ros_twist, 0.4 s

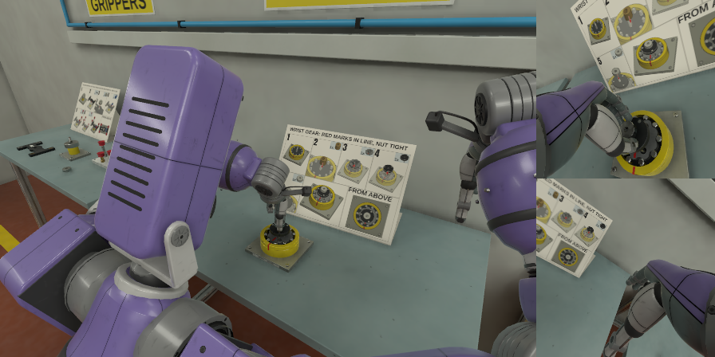R 527 -340 1170, 0 0 -100, 100 0 0, 96, tips 15 -12 123, 21 106 124, 4 106 125, -13 107 122. L 529 61 953, 0 -1 -100, -84 -54 1, 29, tips 16 -24 124, 24 -68 125, 6 -67 125, -10 -40 60. Base. Camera -48 -334 1463, 71 53 -47, 59 -81 -2

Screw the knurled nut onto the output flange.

right_twist: {linear: {x: 0.000, y: 0.000, z: 0.000}, angular: {x: 0.00, y: 0.00, z: 0.00}}
right_gripper: {position: 0.096}
right_thumb: {thumb_x: 0.000, thumb_y: 0.000, thumb_z: 0.000}
right_index: {index_x: 0.000, index_y: 0.000, index_z: 0.000}
right_middle: {middle_x: 0.000, middle_y: 0.000, middle_z: 0.000}
right_ring: {ring_x: 0.000, ring_y: 0.000, ring_z: 0.000}
left_twist: {linear: {x: 0.002, y: -0.001, z: 0.001}, angular: {x: -0.01, y: -0.02, z: -1.07}}
left_gripper: {position: 0.008}
left_thumb: {thumb_x: 0.001, thumb_y: -0.045, thumb_z: -0.012}
left_index: {index_x: -0.003, index_y: 0.025, index_z: -0.005}
left_middle: {middle_x: -0.001, middle_y: 0.024, middle_z: -0.008}
left_ring: {ring_x: 0.000, ring_y: -0.001, ring_z: -0.007}
cmd_vel: {linear: {x: 0.000, y: 0.000}, angular: {z: 0.000}}
